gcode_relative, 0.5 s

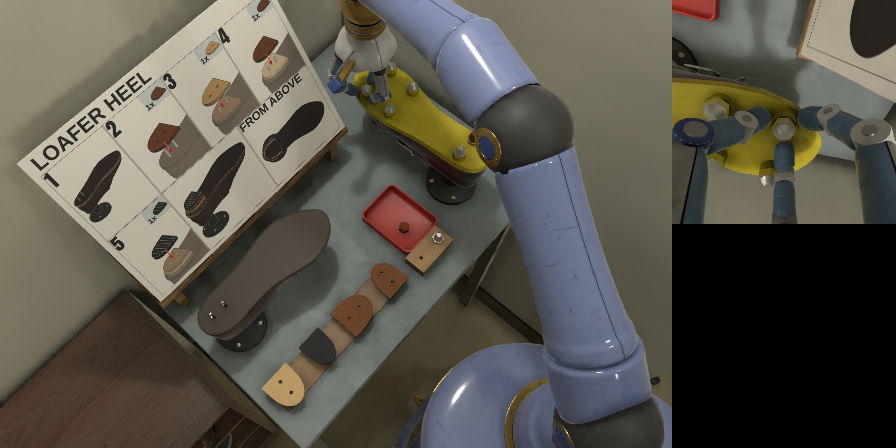R 618 -227 153, -1 0 -100, 96 -28 -1, 27, tips 0 -21 146, 19 11 146, -19 11 147. Base. Camera 206 227 1008, 30 -26 -92, -74 -68 -5

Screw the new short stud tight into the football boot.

G91 G1 X-0.6 Y-3.5 Z-0.3 A0.0 B-0.1 C40.7 S27.2
